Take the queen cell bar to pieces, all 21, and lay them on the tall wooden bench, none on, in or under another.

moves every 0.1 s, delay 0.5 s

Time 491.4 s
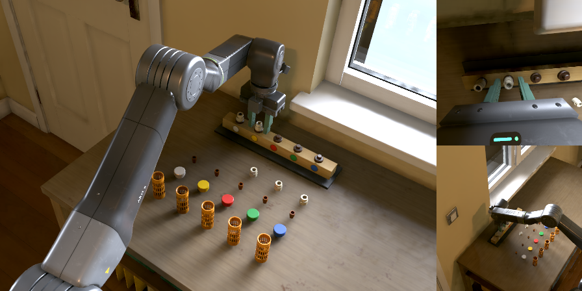C544 R541724496501600499582499443033e490630426

R500499499501500500495
hold
R500499498500500500495
hold
hold
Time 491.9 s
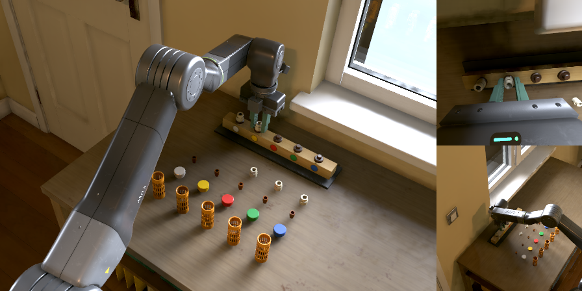C544 R541724496501600499582499443023e490630426

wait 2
R500498498
R500497499
R500495498
R500493498
R500492498
R500491498
R500490499
R500491499
R500495500
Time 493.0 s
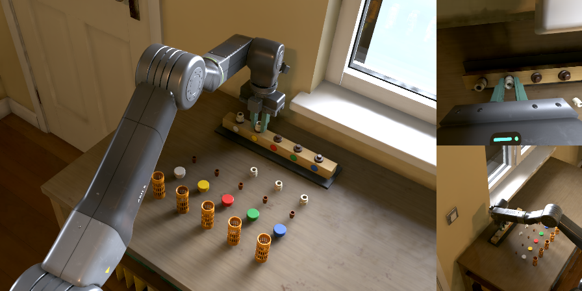C544 R541723496501600500582499443020e490630426

R500496500
R499497499
hold
hold
R500499499
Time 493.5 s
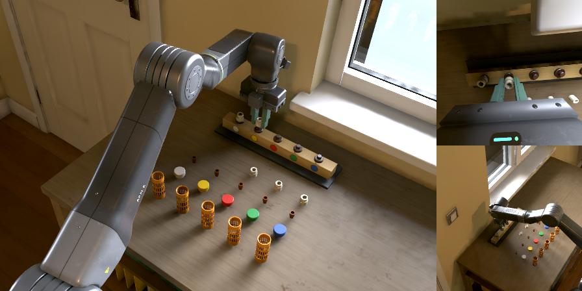C544 R541720496501600500582499443020e489629425

hold
hold
hold
R501499499
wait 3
R499497498
R499494497
R496493493
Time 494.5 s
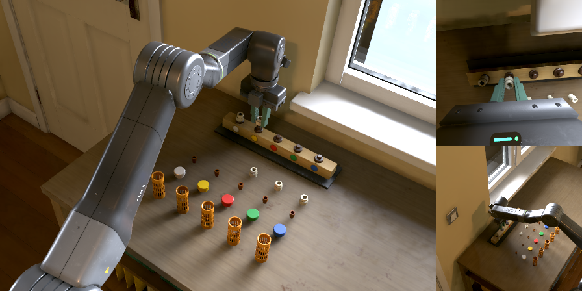C544 R541719496501600500582499443020e489628425

R492494489
R486496484
R482500480
R478504476
R475509473
R476514473
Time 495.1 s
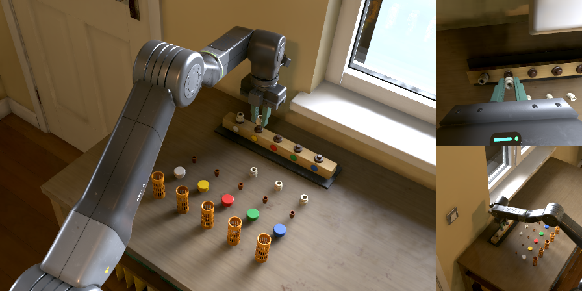C544 R540717495501600500582499443020e489626424

R478518475
R483520480
R488521485
R493520491
R495518494
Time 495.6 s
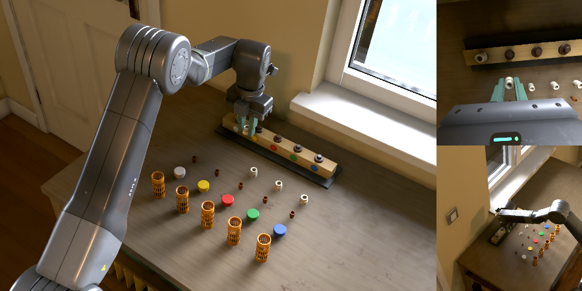C544 R530719484501600500582499443020e483614418

R498514497
R499509498
R500505499
R500502499
hold
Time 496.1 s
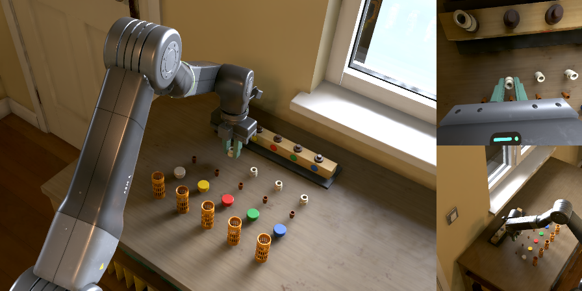C544 R522730475501600500582499443020e480612417

hold
R500499499500500500518
hold
hold
hold
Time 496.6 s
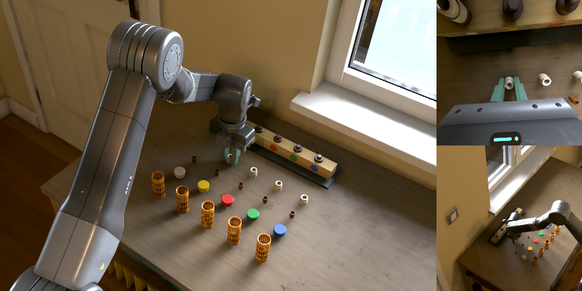C544 R521735475501600500582499443020e481614418

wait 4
R500496499
R500491499
R500483500
R500478501
R500476506
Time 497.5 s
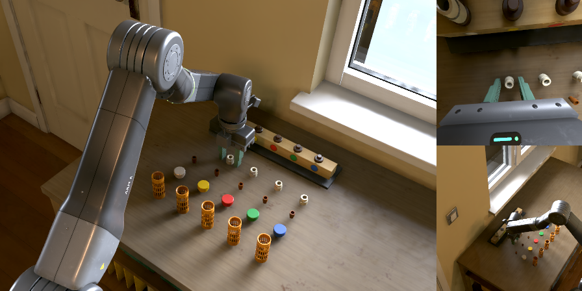C544 R521735475501600499582499443038e481614418

R501477512
R503478520
R504479526
R506482532
R507485535
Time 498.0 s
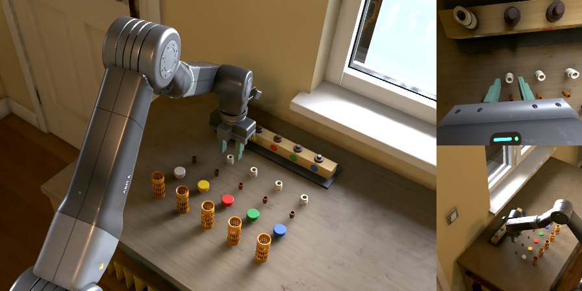C544 R521728475501600499582499443038e480611416

R508490534
R507495530
R506499524
R504502519
R503507513
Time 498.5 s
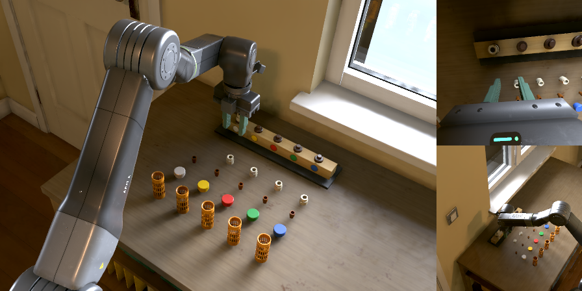C544 R524717489501600499582499443038e480614419

R502512508
R501514504
R500514501
R500510499
R500506499
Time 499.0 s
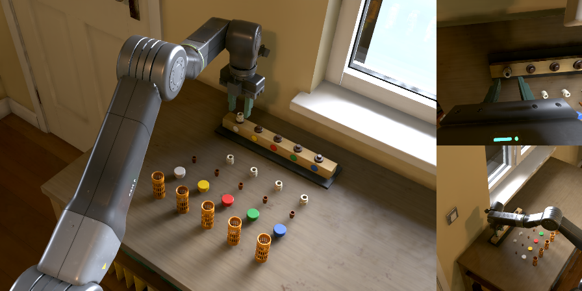C544 R527716503501600499582499443038e482626427

R500502499
hold
hold
R500499499500500500495
hold
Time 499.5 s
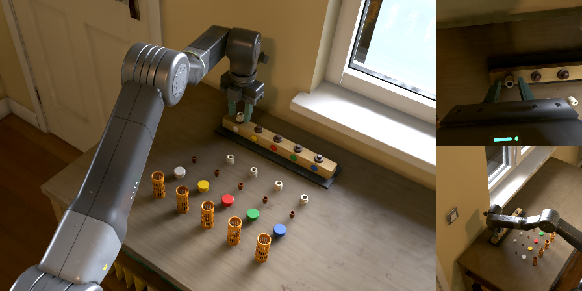C544 R528723505501600499582499443038e483632430

hold
R500499498500500500495
hold
R500499499501500500495
hold
R500499499500500500495
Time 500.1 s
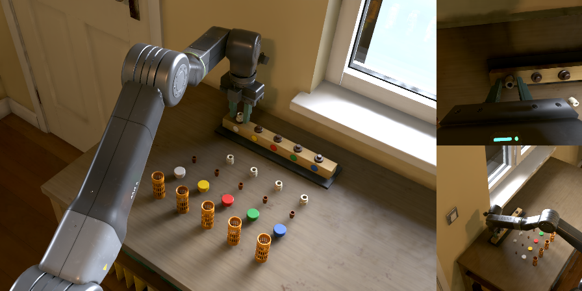C544 R528723505501600499582499443033e483632430

hold
R500499499500500500495
hold
hold
hold
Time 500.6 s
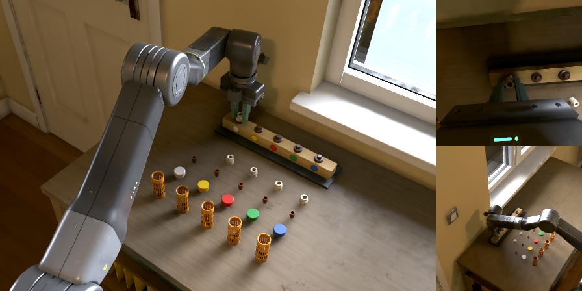C544 R528723505501600500582499443020e483632430

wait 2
R500497499
R500496499
R500495499
R500493499
R500491499
R500490499
R500490499
R500494498
R501496498
hold
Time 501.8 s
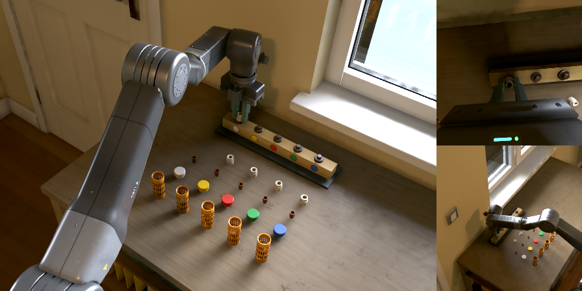C544 R528723505501600499582499443020e483632430

hold
hold
R499496499
R498493498
R494493495
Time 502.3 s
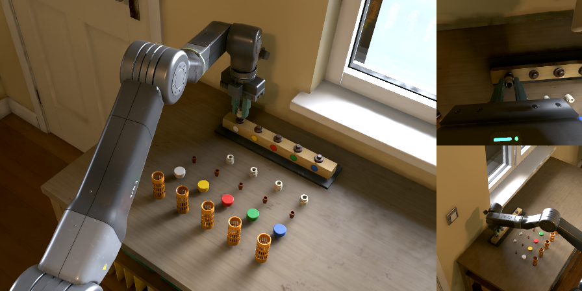C544 R528719505501600500582499443020e482630429

R490496491
R485498485
R481500481
R475505477
R472510474
R473515474
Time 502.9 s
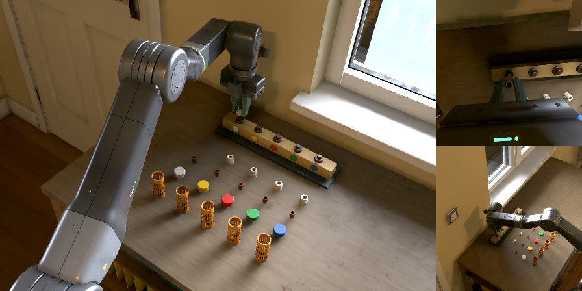C544 R527717504501600500582499443020e482628428

R476518477
R481521482
R486521486
R491520491
R496517495
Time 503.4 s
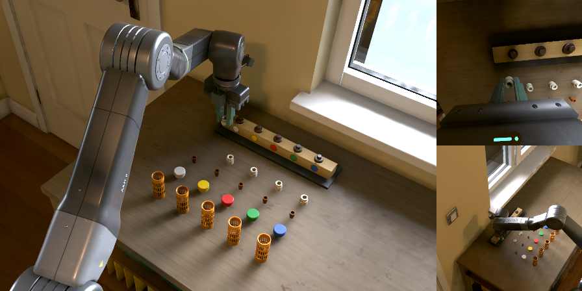C544 R516719494501600500582499443020e476617422

R499513497
R500509498
R500504499
R500502499
hold
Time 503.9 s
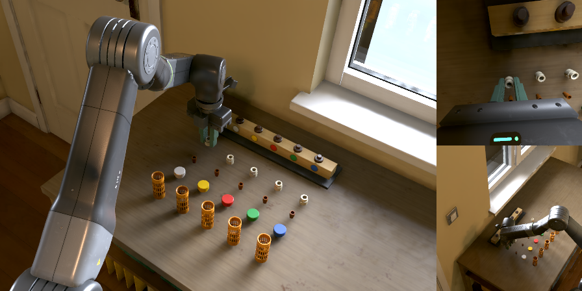C544 R506730486501600500582499443020e472614422

hold
R500500499500500500518
hold
hold
hold
hold
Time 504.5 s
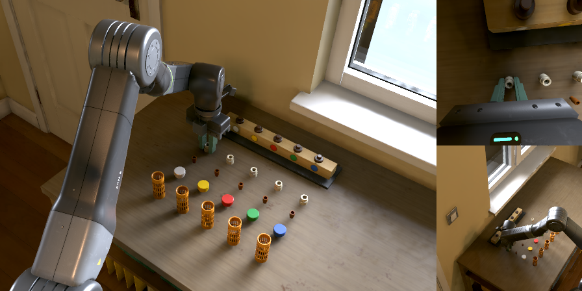C544 R506735485501600500582499443020e472616423

hold
R500495499
R500491499
R500483499
R500476499
R499468499
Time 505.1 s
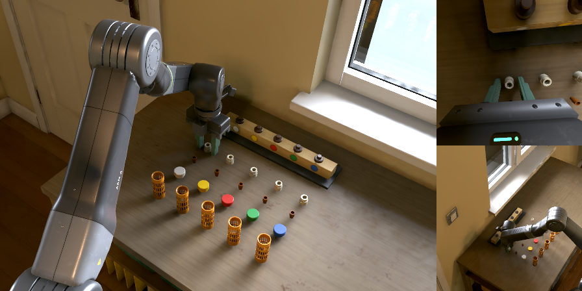C544 R506735486501600500582499443038e472616423

R498462498500500500540
R494458496500500500540
R489457493500500500540
R482460491500500501540
R476465490500500501538
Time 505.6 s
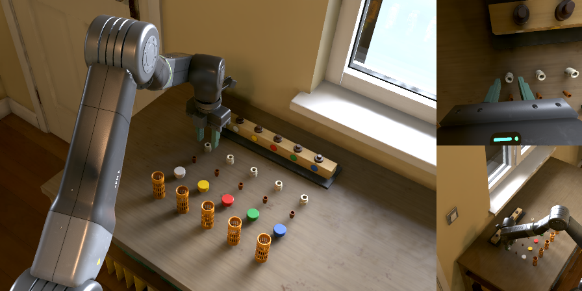C544 R506727486501600500582499443038e471613421

R471470488
R468474486
R465477485
R463480485
R463482484
